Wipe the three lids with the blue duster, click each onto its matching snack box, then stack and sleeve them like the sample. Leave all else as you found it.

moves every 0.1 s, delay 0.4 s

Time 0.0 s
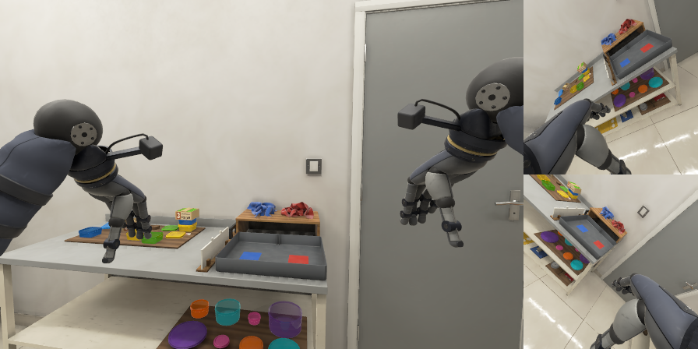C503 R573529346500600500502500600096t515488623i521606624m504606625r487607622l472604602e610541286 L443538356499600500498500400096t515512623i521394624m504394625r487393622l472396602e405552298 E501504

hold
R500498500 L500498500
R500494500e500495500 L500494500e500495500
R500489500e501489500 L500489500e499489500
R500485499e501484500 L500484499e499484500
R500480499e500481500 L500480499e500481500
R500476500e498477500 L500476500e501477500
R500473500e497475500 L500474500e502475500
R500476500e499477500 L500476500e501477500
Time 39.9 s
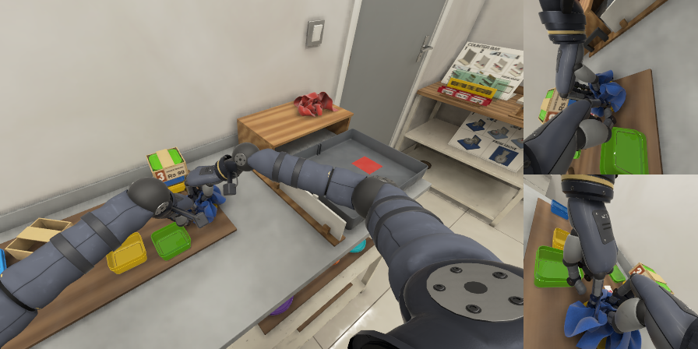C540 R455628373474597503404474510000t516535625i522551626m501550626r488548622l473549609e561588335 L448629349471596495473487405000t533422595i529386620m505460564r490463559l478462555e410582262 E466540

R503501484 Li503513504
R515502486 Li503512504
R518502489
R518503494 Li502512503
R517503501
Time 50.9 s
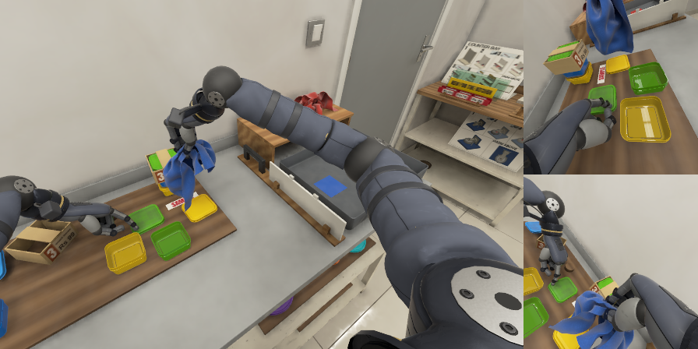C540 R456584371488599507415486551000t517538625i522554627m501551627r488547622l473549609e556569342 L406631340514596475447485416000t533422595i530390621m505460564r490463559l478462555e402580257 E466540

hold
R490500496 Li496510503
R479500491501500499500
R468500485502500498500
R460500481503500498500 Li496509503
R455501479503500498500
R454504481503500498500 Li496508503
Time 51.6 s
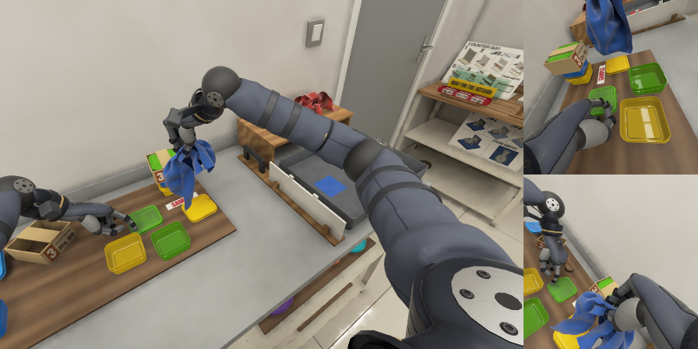C540 R452584369489599508415486551000t517538625i522554627m501551627r488547622l473549609e551569342 L406631340514596475447485416000t533422595i529393622m505460564r490463559l478462555e402580257 E466540

R457516488504501498500 Li496507503
R463529496505501498500e469506492 Li496506503
R474537502504500498500e481510493
R485540504e491515494 Li496506502
R493542504 Li495509502
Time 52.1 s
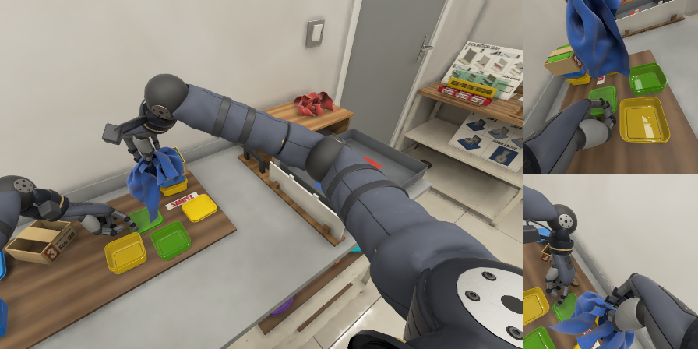C540 R429587360493599513415487551000t517538625i522554627m501551627r488547622l473549609e529569341 L407631340514596475447486417000t533422595i529392622m505460564r490463559l478462555e402580257 E466540

R497542504
R498542503 Li495507502
R498541503 Li496505501
R498537502 Li496504501
R499532502
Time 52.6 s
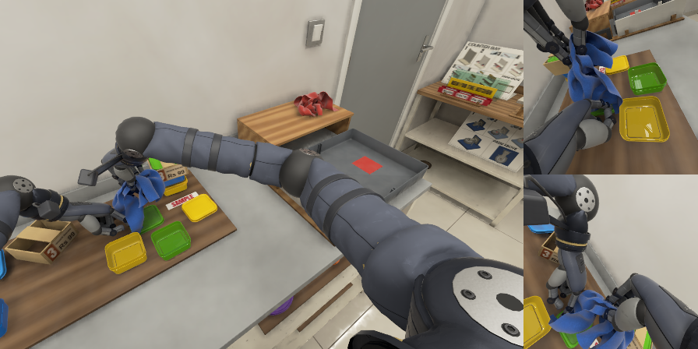C540 R421608361495598517414487550000t517538625i522554627m501551627r488547622l473549609e524577337 L407630340514596475447486417000t533422595i529392622m505460564r490463559l478462555e402580257 E466540

R499525502
R499518501e500504498 Li496504502
R499510500
hold
Li496504501
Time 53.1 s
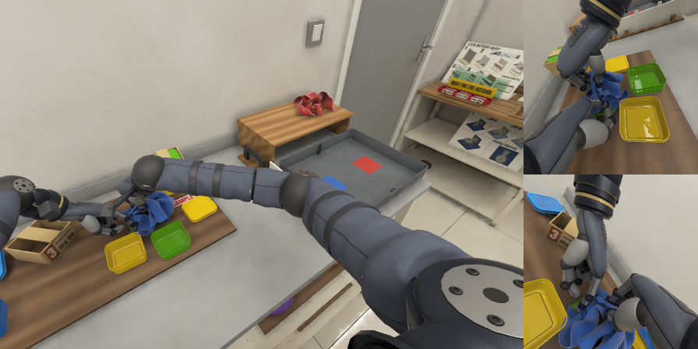C540 R420627362494598517414487550000t517538625i522554627m501551627r488547622l473549609e524586334 L407630340514596475447486417000t533422595i528391622m505460564r490463559l478462555e402580257 E466540

Li496503501
hold
Li496504501
R498502504
R492502511
R486502513 Li497504501
R481502503
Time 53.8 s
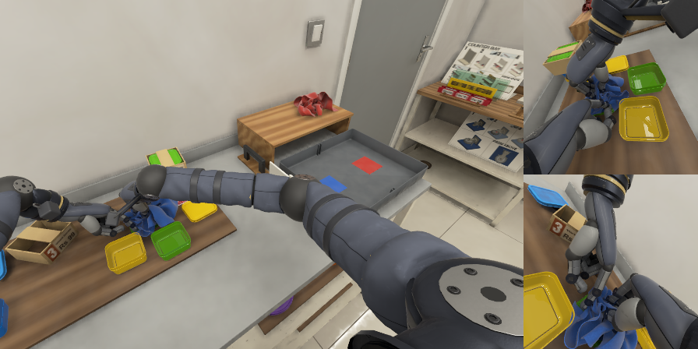C540 R420629362494598517414486550000t517538625i522554627m501551627r488547622l473549609e524586334 L406631340514596474447485417000t533422595i529390621m505460564r490463559l478462555e402580257 E466540

R484502491
R497502484
R510502483
R516502486
R517503490 Li496505502
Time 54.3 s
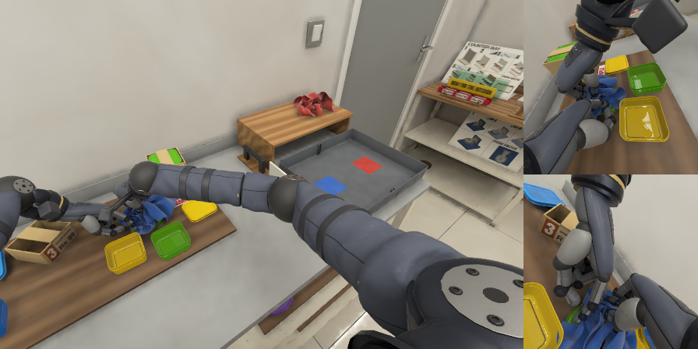C540 R414629362494598517414487550000t517538625i522554627m501551627r488547622l473549609e517585332 L407631340514596474447485417000t533422595i529390621m505460564r490463559l478462555e402580257 E466540

R517503497
R518503504
R521503510
R517503514 L497507499497499502500i494503502
R502502518
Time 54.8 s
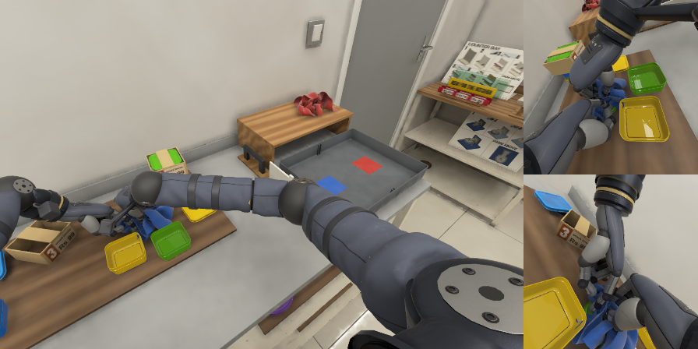C540 R422629358494598517415486550000t518538625i522556627m502550626r488547622l473549609e526588333 L407631339514596474446485417000t533422595i530391621m505460564r490463559l478462555e402580257 E466540

R488503519 Li494504502
R483503518 L497507500i494503501
R484502513 Li494502501
R484502504
R482502495
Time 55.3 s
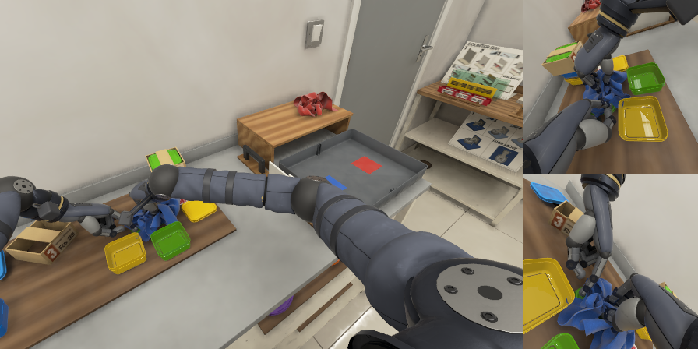C540 R423629366494598517414486550000t517538625i523555627m501551626r488547622l473549609e528587335 L406631339514596474446485417000t533422595i529390622m505460564r490463559l478462555e402580257 E466540

R480503489
R483503486 Li497502500
R497502484
R510503483 Li497502500
R516503486 Li496504501
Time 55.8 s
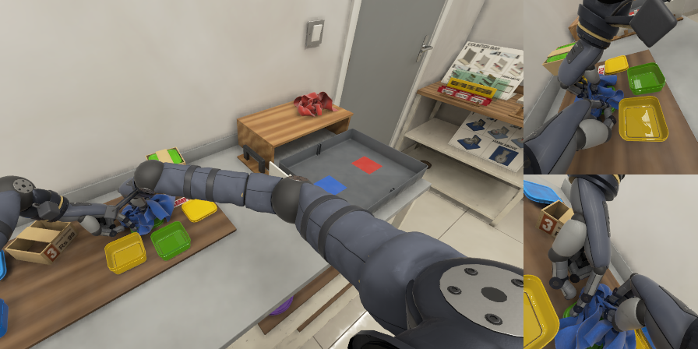C540 R415629365494598517414487550000t517538625i523555627m501551626r488547622l473549609e518586332 L406631340514596474446485417000t533422595i528390622m505460564r490463559l478462555e402580257 E466540

R517503490
R518503498
R519503504
R521504509 Li495503501
R517504514
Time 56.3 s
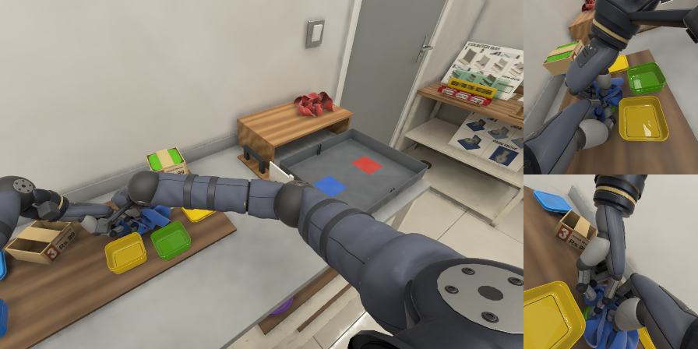C540 R420629357494598518415486550000t518539625i522556627m501550626r488547622l473549609e523589332 L407631339514596474446485417000t533422595i530391621m505460564r490463559l478462555e402580257 E466540

R502503518500500499500 Li494504502
R489503520
R485503518
R485502513
R485502503
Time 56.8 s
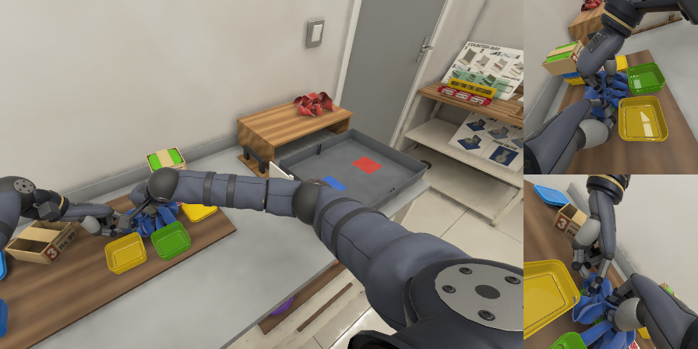C540 R426629363494598517415486550000t517538625i523555627m501551626r488547622l473549609e529589334 L406631339513596474446485417000t533422595i529390621m505460564r490463559l478462555e402580257 E466540

R484502494
R482502490
R485502487 Li497504501
R497502485 Li498504501
R509503485
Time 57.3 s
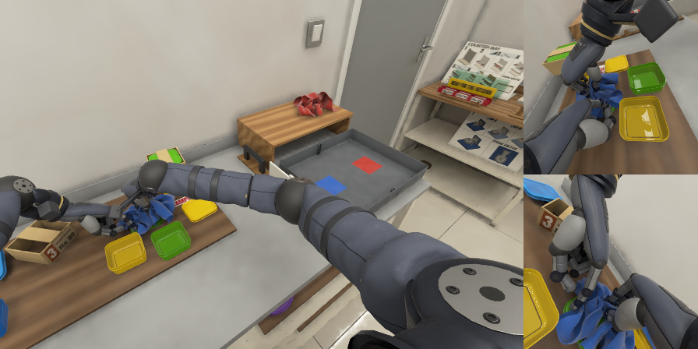C540 R418629366495598517414487550000t517538625i523555627m501551626r488547622l473549609e520587332 L406631340514596474447485417000t533422595i527390622m505460564r490463559l478462555e402580257 E466540

R515503488
R515502491
R515502497 Li498504502
R517503504
R519503509
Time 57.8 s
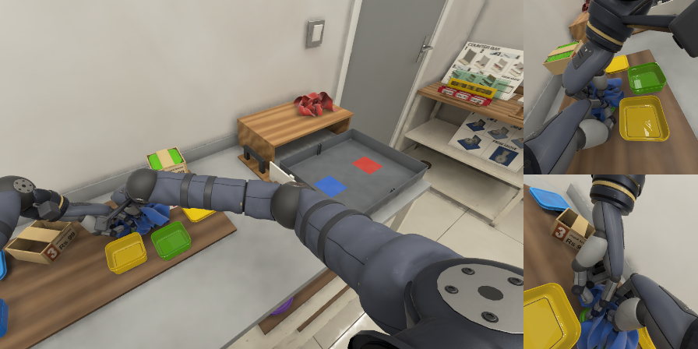C540 R418629359494598518415486550000t517538625i522555627m501551626r488547622l473549609e522589331 L406631340514596474446485417000t533422595i528390621m505460564r490463559l478462555e402580257 E466540

R516503513
R502503516 Li495504501
R490503517
R486502516 Li496504501
R488502511
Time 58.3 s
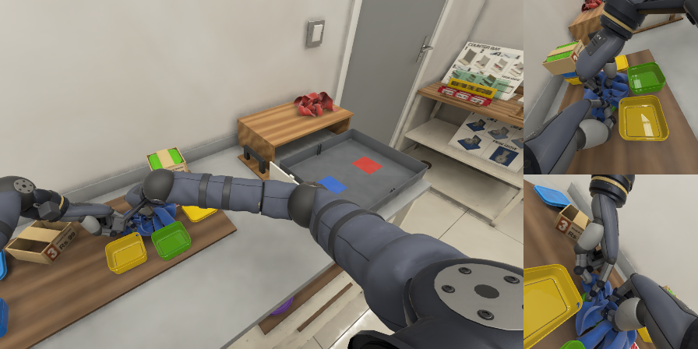C540 R426629361494598518415486550000t518538625i523555627m501551626r488547622l473549609e529590333 L406631339513596474446485417000t533422595i530390621m505460564r490463559l478462555e402580257 E466540

R492502496
R495502485 Li495504502
R498503489 Li495504502
R499503497
hold
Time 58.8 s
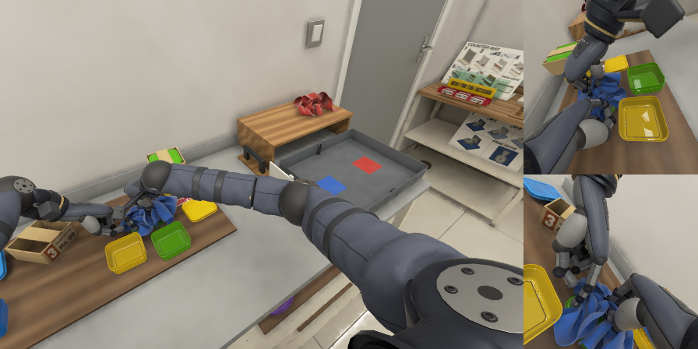C540 R421629365495598517415487550000t517538625i523555627m501551626r488547622l473549609e524588333 L406631339514596474446485417000t533422595i529390621m505460564r490463559l478462555e402580257 E466540

hold
Li495504501
hold
R500497500
R500487500
R499473502
R499460502499500500500
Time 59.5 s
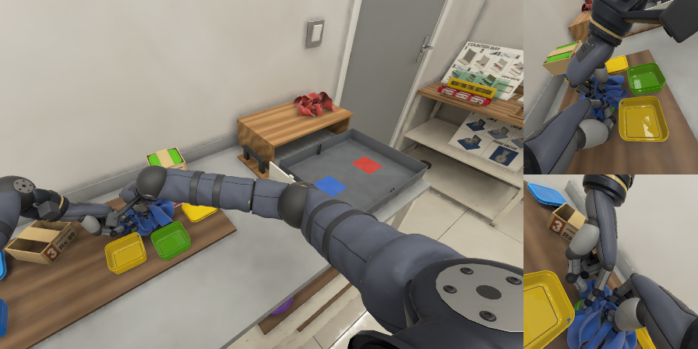C540 R420629362495598518415486550000t517538625i523555627m501551626r488547622l473549609e523589332 L406631340514596474446485417000t533422595i529390621m505460564r490463559l478462555e402580257 E466540

R499452501499501500500 Li494504501
R499449500e495475508
R498448500499500500500e493471508
R497449501498501500500 Li495504502
R493449501497502500500 L498501499i496505502
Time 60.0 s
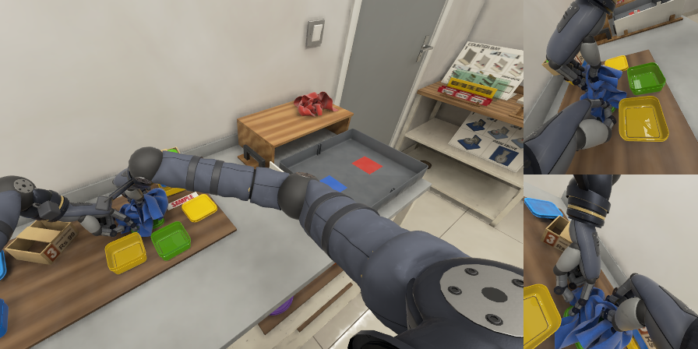C540 R420609362494598517415486551000t517538625i523555627m501551626r488547622l473549609e523582335 L407631339514596474446485417000t533422595i529390621m505460564r490463559l478462555e402580257 E466540

R489448502496503500500 L499490499i497505502
R486450502495504501500 L498476498498499502500i498504502
R485453501494504501500 L498461497499498501500i503498500
R487462500495504501500 L494456490500494502500i504496499e479485485
R490474500497503501500 L488460479501489503500i504497498e470493471
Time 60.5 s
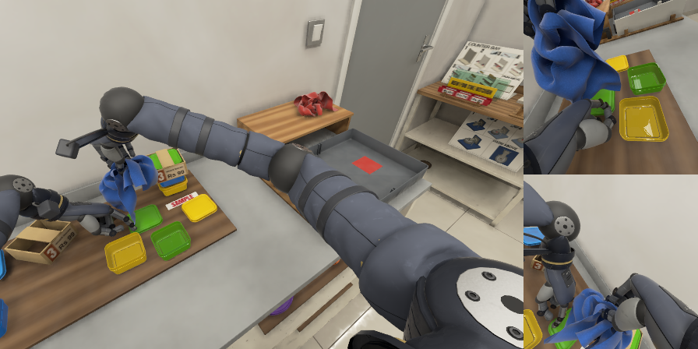C540 R418583362495599513416488554000t517538625i523555627m501551626r488547622l473549609e516566336 L406629339513595473447484417000t533422595i524394623m505460564r490463559l478462555e402579257 E466540

R493486500498501501500 L482467470501485503500i502498499e467498459
L479472466502483504500e470501457
L479475466502482504500e474499457
L481476466502482504500
R501500500500501500500 L481476466502483504500
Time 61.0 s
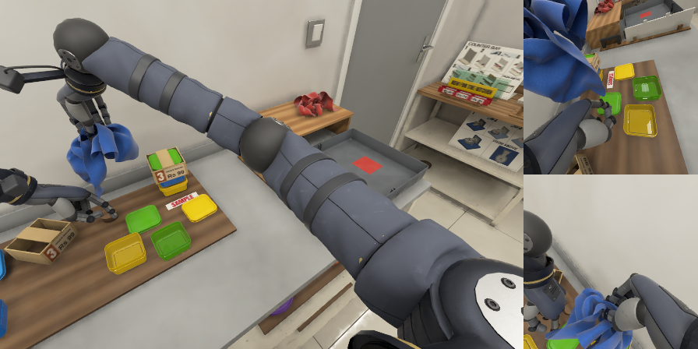C540 R411565362493600505420492559000t517538625i523555627m501551626r488547622l473549609e506554333 L401608331512596476462483409000t533422595i528391622m505460564r490463559l478462555e389574244 E466540

L479476466502483504500
L478476466501483504500
L478476466501483504500
L479476467502482504500
L480476467502482504500
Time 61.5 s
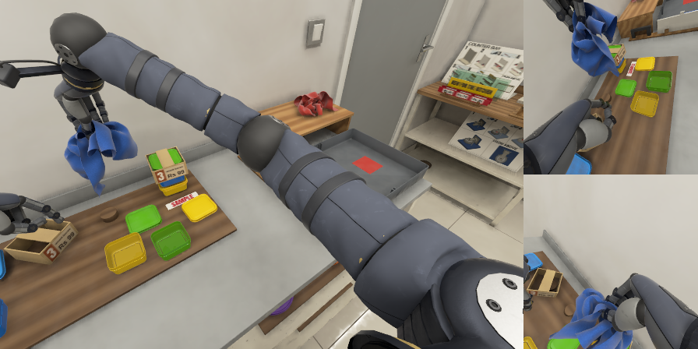C540 R411565362493600504420492560000t517538625i523555627m501551626r488547622l473549609e505553332 L389594312511598485496486401000t533422595i528390622m505460564r490463559l478462555e377572221 E466540

L480476467502483504500
L480476467502483504500
L480477468502483504500
L482478469501484504500
L485482475501487503500
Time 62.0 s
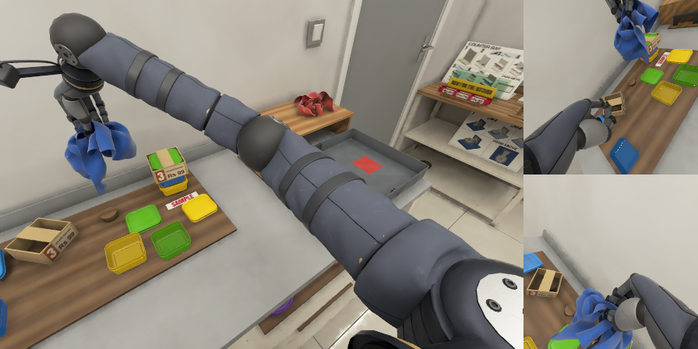C540 R411565362493600504420492560000t517538625i523555627m501551626r488547622l473549609e505554332 L377581294507600493531491405000t533422595i528390622m505460564r490463559l478462555e373566202 E466540

L490487483501491502500
L494493490500494501500
hold
L500499500
hold
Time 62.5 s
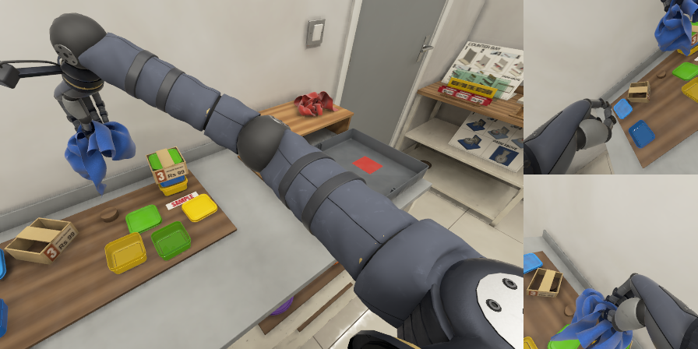C540 R411565362493600504420492560000t517538625i523555627m501551626r488547622l473549609e505554333 L368570278502600498556497417000t533422595i528390622m505460564r490463559l478462555e372561190 E466540

hold
B500500503
B500500513
R500499500 B500500528
R498499498 L498500498 B500500542
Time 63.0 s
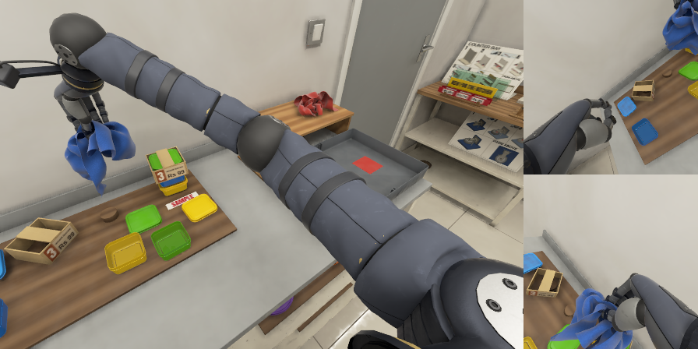C540 R411565362493600504420492560000t517538625i523555627m501551626r488547622l473549609e506554332 L367569278502600497557497418000t533422595i528390622m505460564r490463559l478462555e372561190 E466540

B500500553
L499500497 B500500562
L500500498 B500500568
R500500499 B500500570
B500500570
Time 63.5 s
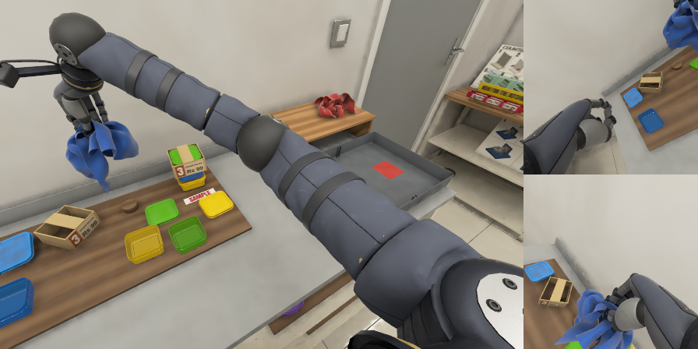C540 R411565362493600504420492560000t517538625i523555627m501551626r488547622l473549609e508553332 L367569278502600497557497418000t533422595i528390622m505460564r490463559l478462555e372561193 E466540

R500499500500499500500 B500500567
B500500561
B500500552
R502500501 B500500541
L502500501 B500500527
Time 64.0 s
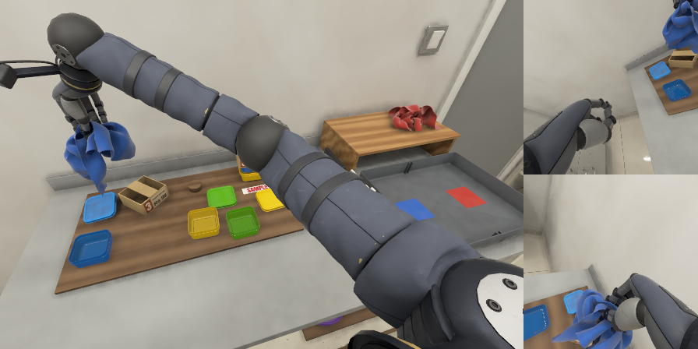C540 R411565362493600504420492559000t518538625i523555627m501551627r488547622l473549609e508553332 L367570278502600497557497418000t533422595i528390622m505460564r490463559l478462555e372561193 E466540

L502500502 B500500513
R503500502 L502499503
hold
hold
hold
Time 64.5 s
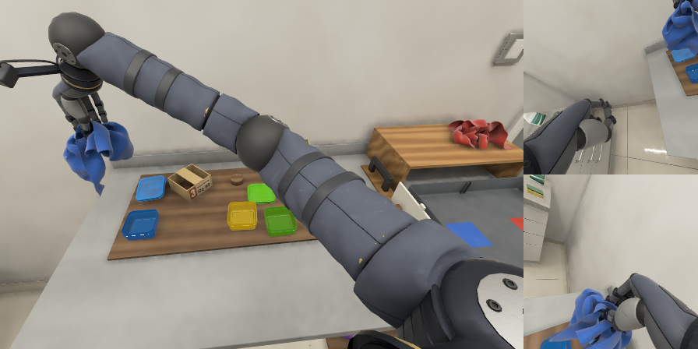C540 R411565362493600504420492559000t518538625i522555627m501551626r488547622l473549609e505553333 L367570278502600497557497418000t533422595i528390622m505460564r490463559l478462555e372561190 E466540

hold
hold
R500500500500501500500
hold
hold
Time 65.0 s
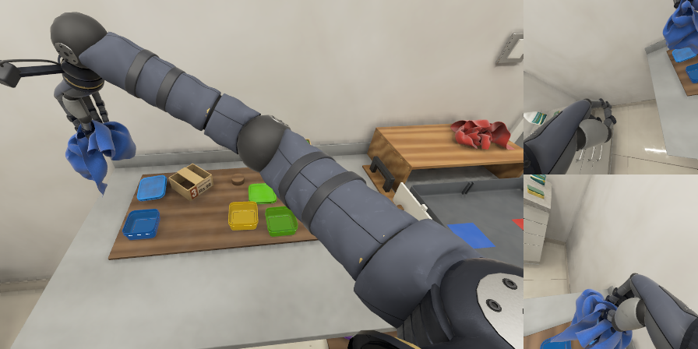C540 R411565362493600504420492559000t518538625i522555627m501551626r488547622l473549609e506553333 L367569278502600497557497418000t533422595i528390622m505460564r490463559l478462555e372561190 E466540

hold
hold
hold
hold
R502505507501501501500
R503512516502502502500
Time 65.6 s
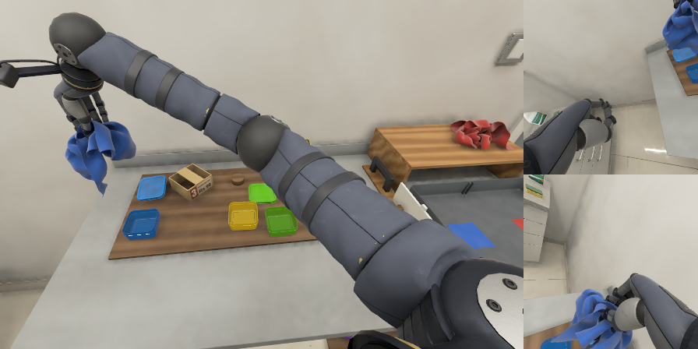C540 R411565362493600504420492560000t518538625i522555627m501551626r488547622l473549609e505553332 L367569278502600497557497418000t533422595i528390622m505460564r490463559l478462555e372561190 E466540

R505519527503503503500
R507525536504504504500
R508528540504505505500
R508530540504506505500
R507534534504505505500
R505539525504504504500
R503541516503503502500
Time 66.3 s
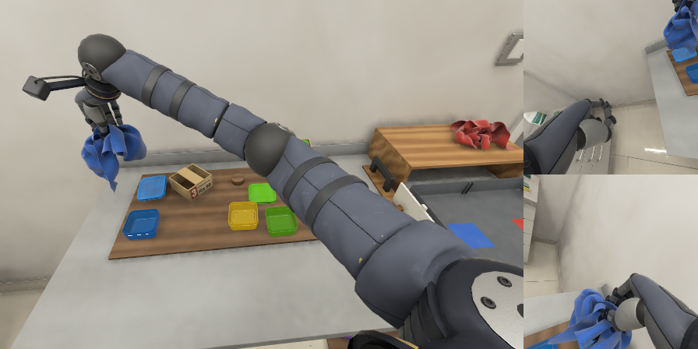C540 R414576378488599511425484564000t518538625i523555627m501551627r488547622l473549609e510561334 L367569278502600497557497418000t533422595i528390622m505460564r490463559l478462555e372561190 E466540

R502540508502501501500
R501540502501501501500
R500540500501501501500e505517497
R500539500
R501538500
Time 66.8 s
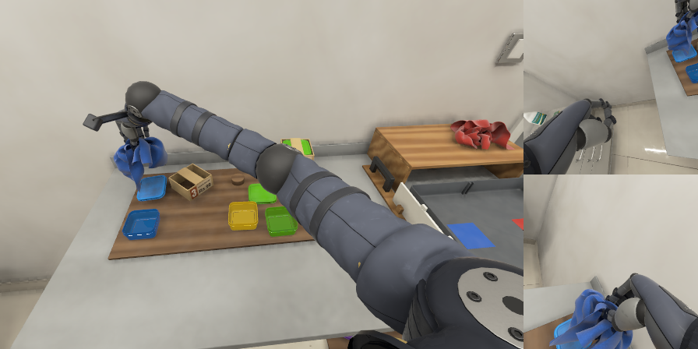C540 R416595391483597517430476568000t518538625i523555627m501551627r488547622l473549609e514572334 L367569278502600497557497418000t533422595i528390622m505460564r490463559l478462555e372561190 E466540

R500535499
R499529500
R500522500501501501500
R500516500
R500509500500500500500
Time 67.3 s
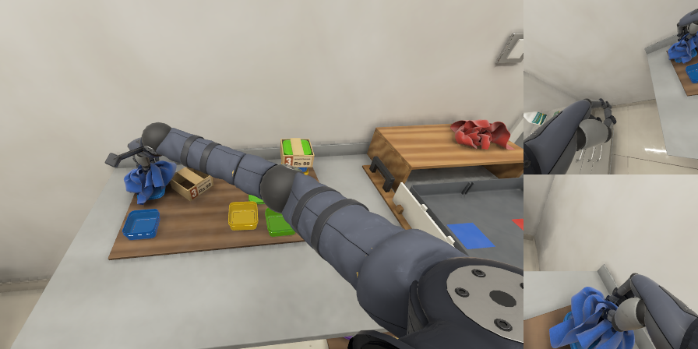C540 R416617391483597518431475568000t518538625i523555627m501551627r488547622l473549609e515581331 L367569278502600497557497418000t533422595i528390622m505460564r490463559l478462555e372561190 E466540

hold
hold
hold
hold
hold
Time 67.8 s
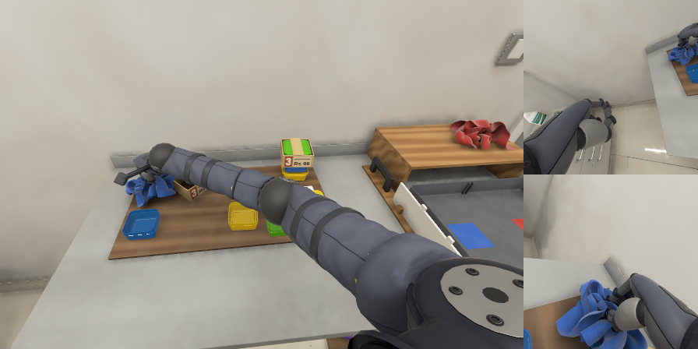C540 R416626391482597519432474568000t518538625i523555627m501551626r488547622l473549609e514585330 L367569278502600497557497418000t533422595i528390622m505460564r490463559l478462555e372561190 E466540

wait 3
R501502502
R500502510
R497501517
R491502510
R487502496
R489501486
R495501481
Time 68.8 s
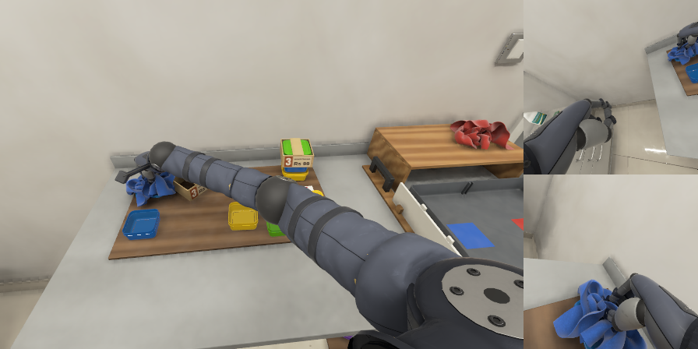C540 R415626395482597518432474568000t518538625i523555627m501551626r488547622l473549609e510582329 L367569278501600497557497418000t533422595i528390622m505460564r490463559l478462555e372561190 E466540

R505501482
R513500486
R517500492
R519501500
R516501508
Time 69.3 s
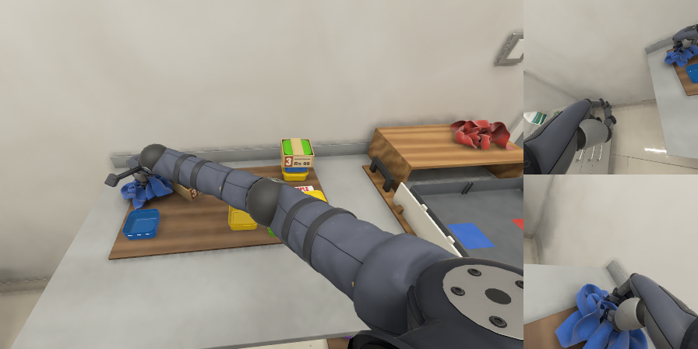C540 R413626388482597519432474568000t518538625i523555627m501551626r488547622l473549609e511584328 L367569278502600497557497418000t533422595i528390622m505460564r490463559l478462555e372561190 E466540

R511502514
R504502519
R497503521
R489503516
R483502509
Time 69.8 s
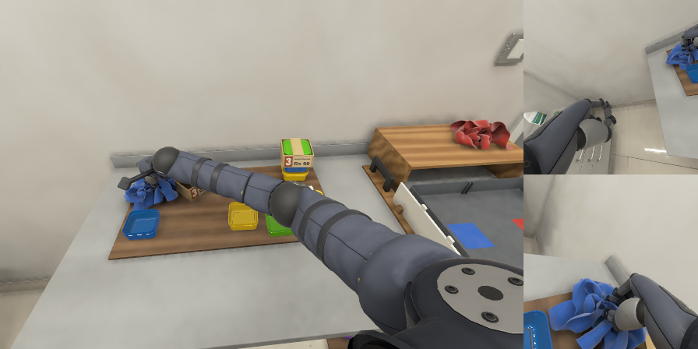C540 R420626390482597519432474568000t518538625i523555627m501551626r488547622l473549609e520587331 L367569278502600497557497418000t533422595i528390622m505460564r490463559l478462555e372561190 E466540

R481502500
R482502491
R487501485
R495502482
R504501482
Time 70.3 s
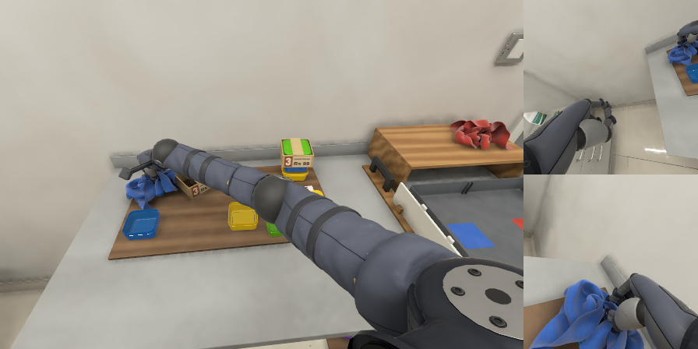C540 R414626396482597518432474568000t518538625i523555627m501551626r488547622l473549609e509582328 L367569278501600497557497418000t533422595i528390622m505460564r490463559l478462555e372561190 E466540

R512501485
R517501492
R519501500
R516501509
R511501515
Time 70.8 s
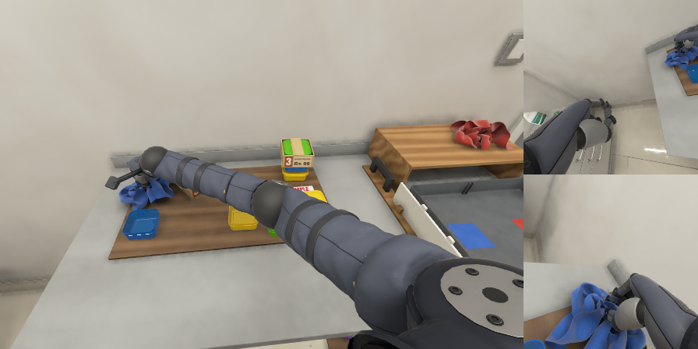C540 R414626387482597519432474568000t518538625i523555627m501551626r488547622l473549609e513586329 L367569278502600497557497418000t533422595i528390622m505460564r490463559l478462555e372561190 E466540

R504502519
R496503519
R488503514
R483502508
R482502499
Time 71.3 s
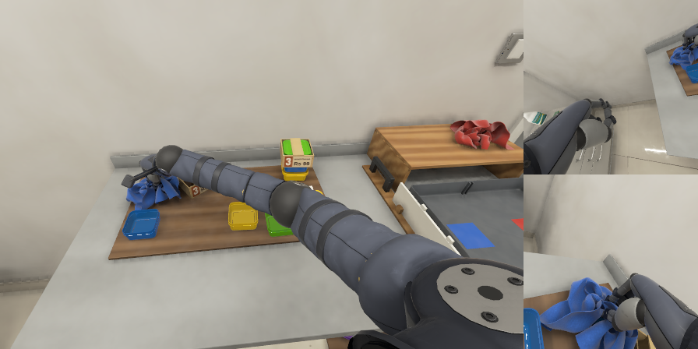C540 R420626393482597519432474568000t518538625i523555627m501551626r488547622l473549609e518587331 L367569278501600497557497418000t533422595i528390622m505460564r490463559l478462555e372561190 E466540

R483501492
R489501486
R496502483
R504502484
R510501487
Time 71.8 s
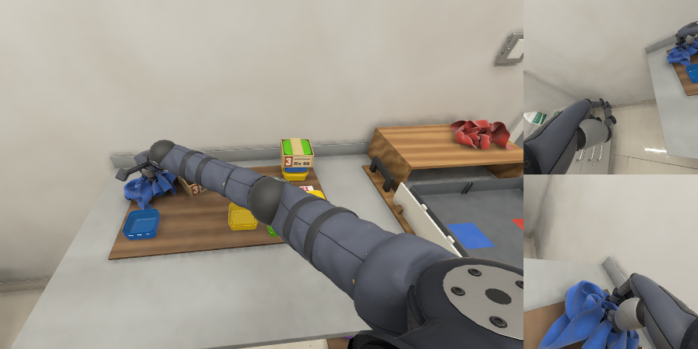C540 R412626393482597518432474568000t518538625i523555627m501551626r488547622l473549609e508582328 L367569278502600497557497418000t533422595i528390622m505460564r490463559l478462555e372561190 E466540

R515501493
R517501500
R515502508
R510502514
R503502517
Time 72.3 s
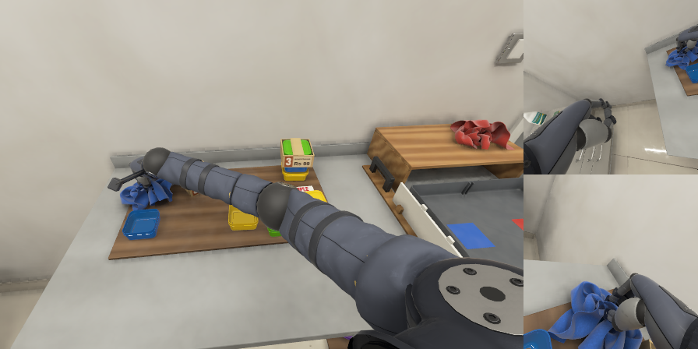C540 R417626387482597519432474568000t518538625i523555627m501551626r488547622l473549609e516588329 L367569278502600497557497418000t533422595i528390622m505460564r490463559l478462555e372561190 E466540

R497502517
R491503505
R487502493
R490502492
hold
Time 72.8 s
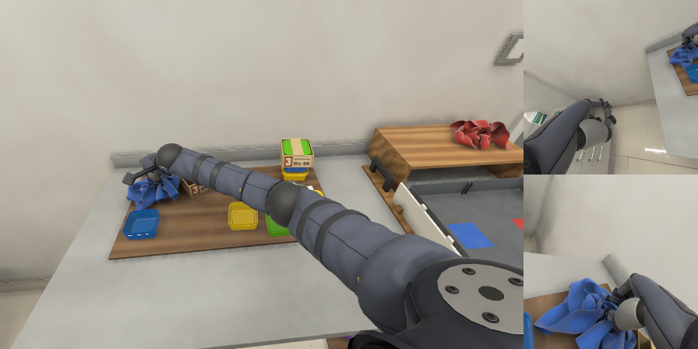C540 R419626394482597518432474568000t518538625i523555627m501551626r488547622l473549609e516586330 L367569278502600497557497418000t533422595i528390622m505460564r490463559l478462555e372561190 E466540

R499502499
hold
hold
hold
hold
